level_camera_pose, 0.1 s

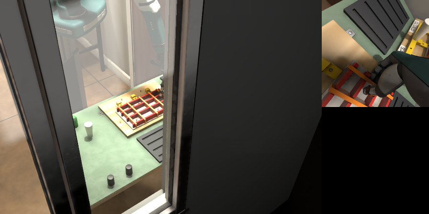R 39 1231 1499, -31 86 -41, 77 48 42, 18, tips 15 16 125, 21 46 120, 4 50 122. Base. Camera 1257, 1 66 75, 100 -1 0
R510808625469586459577548542018t500500500i500500500m500500500 B500500500

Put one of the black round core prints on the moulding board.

R510807625469586459577548542034t500503499i503526505m502524503
